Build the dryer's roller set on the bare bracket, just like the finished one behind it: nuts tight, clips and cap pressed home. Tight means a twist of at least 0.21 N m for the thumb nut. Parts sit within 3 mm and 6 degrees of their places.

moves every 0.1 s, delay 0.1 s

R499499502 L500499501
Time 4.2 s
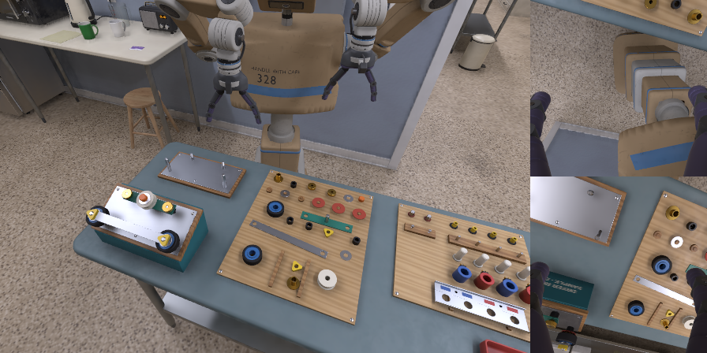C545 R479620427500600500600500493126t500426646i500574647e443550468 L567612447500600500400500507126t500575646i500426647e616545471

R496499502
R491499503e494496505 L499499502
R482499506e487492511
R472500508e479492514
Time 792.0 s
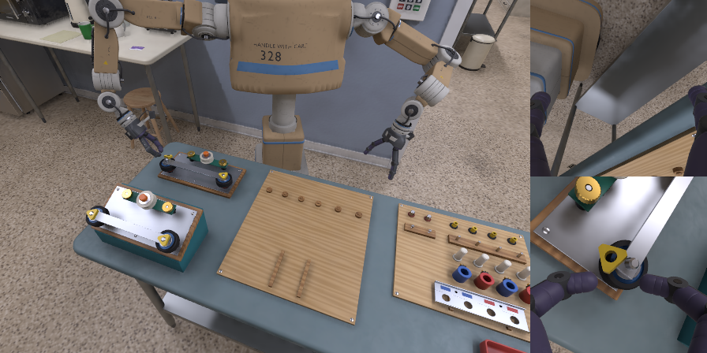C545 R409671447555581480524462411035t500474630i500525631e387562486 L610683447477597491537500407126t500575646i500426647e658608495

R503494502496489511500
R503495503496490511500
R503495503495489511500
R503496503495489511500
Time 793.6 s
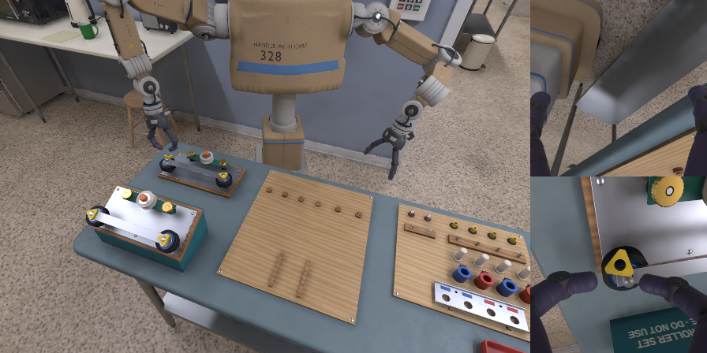C545 R413670450504597474591486462035t500474630i500525631e398546475 L611683447476597491537500407126t500575646i500426647e658607496

R502501502496490511500e499506496
R502501501495490511500
R502502501495490510500e496511498
R501503501496490510500
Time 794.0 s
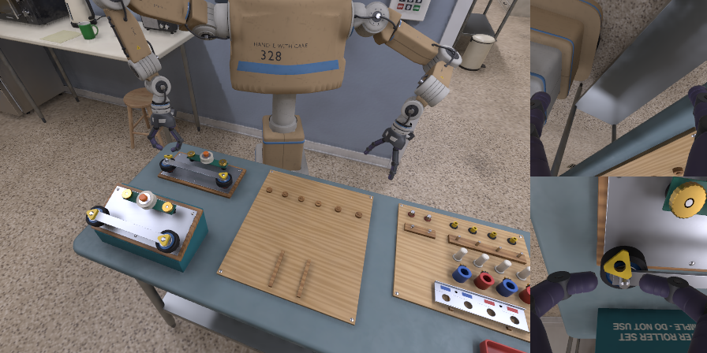C545 R413671450495595468597498476035t500474630i500525631e397550474 L611683447476597491537500407126t500575646i500426647e658607496

R501504500496491509500
R501503500497494507500
R501502501498496505500
R500500501499497502500
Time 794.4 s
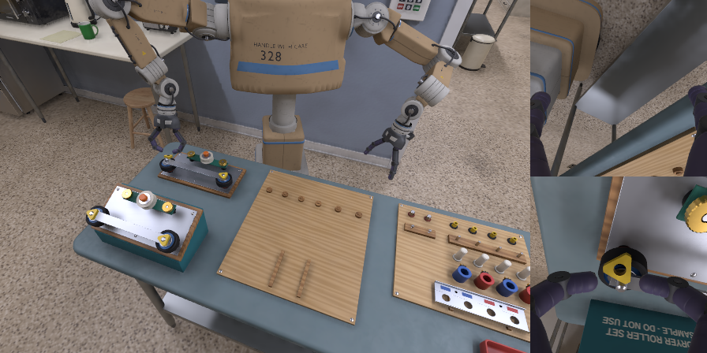C545 R413673449488592464599508486035t500474630i500525631e397555472 L611683447476597491537500407126t500575646i500426647e658608496

R500499501499499500500
hold
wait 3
R499500501
hold
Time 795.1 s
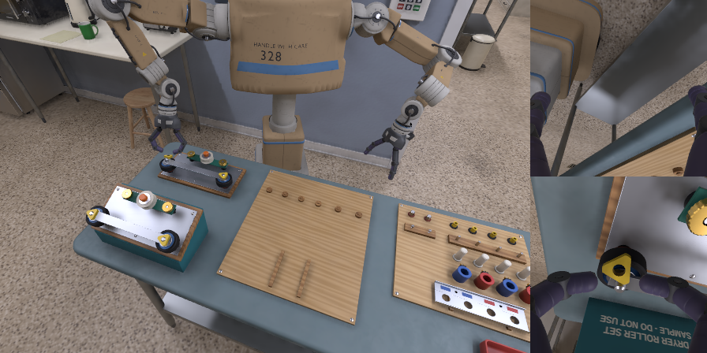C545 R413673449488592463599508487035t500474630i500525631e396555473 L611683447476597491537500407126t500575646i500426647e658608496

R499499501
hold
hold
R500500501499500500500
R500501502498499499500
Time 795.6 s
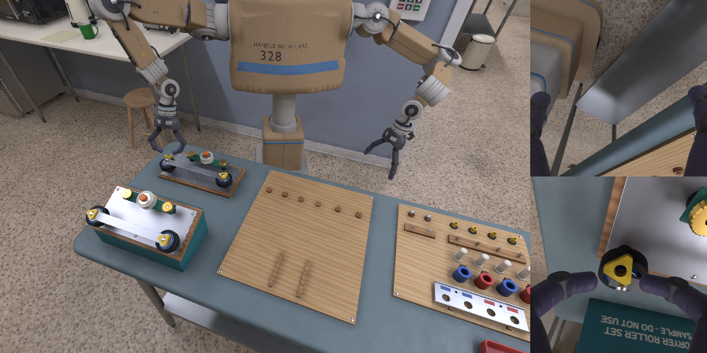C545 R413673449488592463599508487035t500474630i500525631e395556473 L611683447476597491537500407126t500575646i500426647e658608496

R499501502497498498500
R499502501496498498500
R499502500496499498500
R499502500497499499500
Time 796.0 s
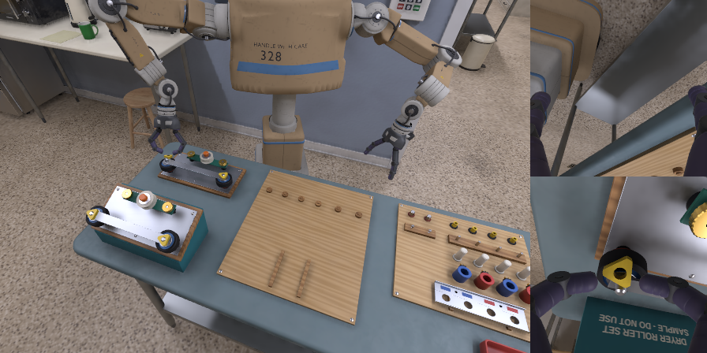C545 R413674449491591459599505489035t500474630i500525631e390560480 L611683448476597491537500407126t500575646i500426647e658608496

R499502500
R500502500
R500501500500500499500
R500500501
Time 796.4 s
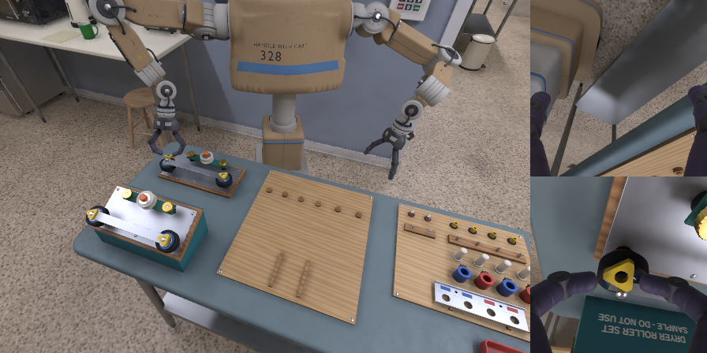C545 R412676449492590457599503489035t500474630i500525631e388562482 L611683447476597491537500407126t500575646i500426647e658608495

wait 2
R500499501
hold
Rt500507500i500495500
hold
Ri500495500
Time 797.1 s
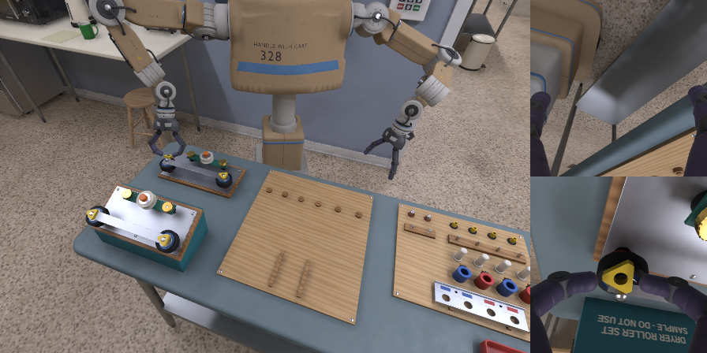C545 R412676448493590457599503489029t500477630i500523631e388562482 L611683447476597491537500407126t500575646i500426647e658608495

Ri500495500
Rt500501500i500495500
Rt500501500i500495500
Rt500499499i500499499
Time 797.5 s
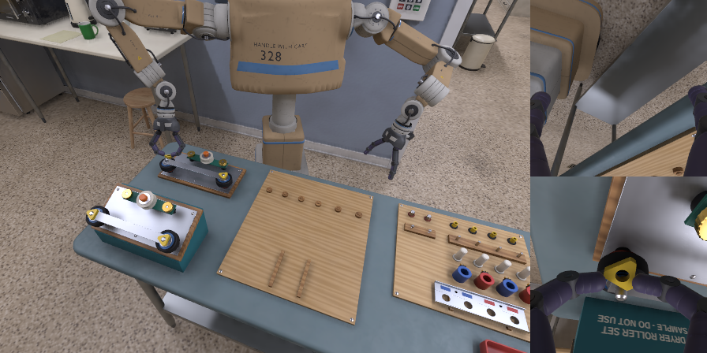C545 R413676449493590457599503489021t500481631i500518631e388562482 L611683447476597491537500407126t500575646i500426647e658608495

Rt500501498i500496498
hold
Rt500503499i500496499
hold
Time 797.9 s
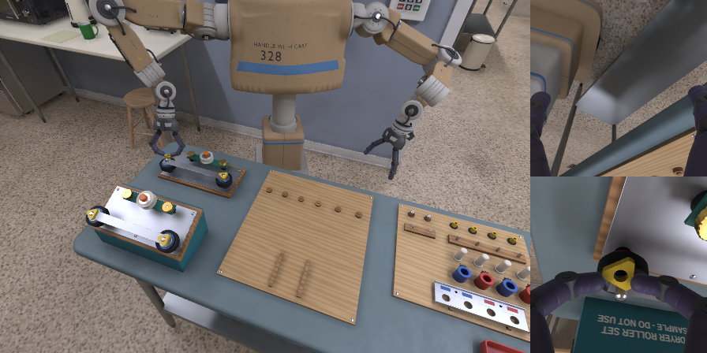C545 R412676448493590457599503489021t500480630i500518630e388562482 L611683447476597491537500407126t500575646i500426647e658608495

hold
Ri500496498
hold
hold
hold
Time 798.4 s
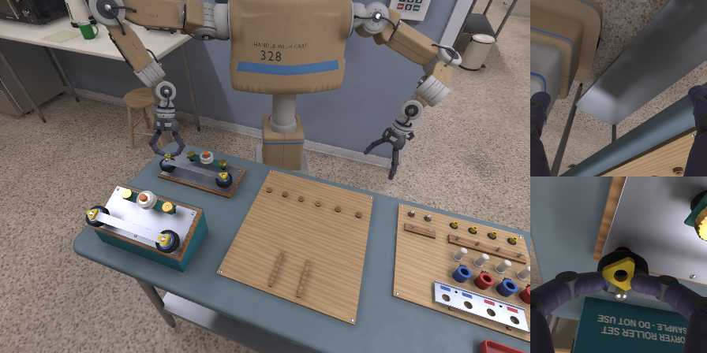C545 R412676448493590457599503489021t500480630i500518631e388562482 L611683447476597491537500407126t500575646i500426647e658608495

hold
hold
R500498502
R500497502
R500496502
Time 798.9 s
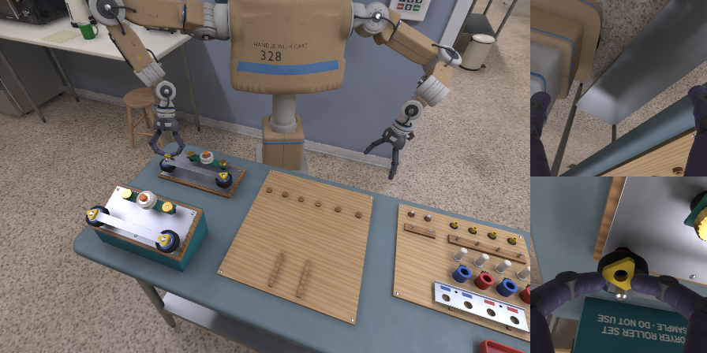C545 R412675449493590457599503489021t500480630i500518631e388561482 L611683447476597491537500407126t500575646i500426647e658608495

R500495501
R500493500502501499500
R501493500505503499500
R500493500507504498500
